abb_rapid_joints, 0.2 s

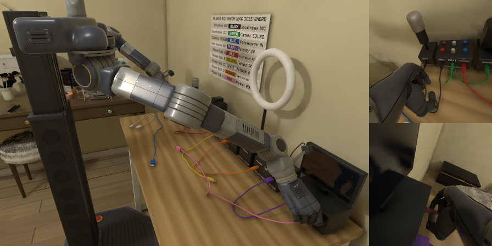R joints 43 78 -123 38 -119 50 -63, 621 -545 27, 29 0 -96, 2 -100 1, 0, tips 13 36 105, 19 57 108, 7 45 63, -10 43 56, -22 42 51. L joints 77 95 -123 112 -139 42 -70, 446 343 102, 11 -29 -95, -76 -64 11, 9, tips 17 -29 107, 18 -64 108, 6 -44 74, -10 -40 66, -21 -39 59. Torso joints 586. Base. Camera 132 -900 567, 27 87 -43, 96 -29 0
T_ROB_R: MoveAbsJ [42.7,77.8,-122.7,38.1,-119.3,50.3,-62.6], vmax, fine, tool0;
T_ROB_R: g_MoveTo 0.2;
T_ROB_R: Set_thumb [13.2,35.6,105.2];
T_ROB_R: Set_index [18.5,56.6,107.7];
T_ROB_R: Set_middle [6.7,45.1,62.8];
T_ROB_R: Set_ring [-10.2,43.2,55.7];
T_ROB_R: Set_little [-21.7,41.7,51.1];
T_ROB_L: MoveAbsJ [76.9,95.5,-123.0,111.6,-138.9,41.8,-70.4], vmax, fine, tool0;
T_ROB_L: g_MoveTo 9.3;
T_ROB_L: Set_thumb [17.4,-29.5,106.5];
T_ROB_L: Set_index [18.0,-63.9,108.2];
T_ROB_L: Set_middle [6.1,-43.6,74.3];
T_ROB_L: Set_ring [-10.0,-40.5,65.9];
T_ROB_L: Set_little [-21.3,-39.4,59.3];
Set_torso [586.4];
Set_base [0.0,0.0,0.0];

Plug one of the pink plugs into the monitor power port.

T_ROB_R: MoveAbsJ [40.8,77.1,-121.9,35.1,-118.3,49.9,-64.5], vmax, fine, tool0;
T_ROB_R: g_MoveTo 0.0;
T_ROB_R: Set_thumb [19.6,45.4,101.4];
T_ROB_R: Set_index [20.5,46.4,101.8];
T_ROB_R: Set_middle [6.8,44.3,63.0];
T_ROB_R: Set_ring [-10.5,43.1,55.6];
T_ROB_R: Set_little [-21.2,41.7,51.2];
T_ROB_L: MoveAbsJ [76.7,95.4,-123.1,111.3,-138.7,41.8,-70.4], vmax, fine, tool0;
T_ROB_L: g_MoveTo 9.0;
T_ROB_L: Set_thumb [17.3,-29.7,106.5];
T_ROB_L: Set_index [18.0,-63.7,108.2];
T_ROB_L: Set_middle [6.1,-43.9,74.6];
T_ROB_L: Set_ring [-10.0,-40.1,65.4];
T_ROB_L: Set_little [-21.2,-39.3,59.1];
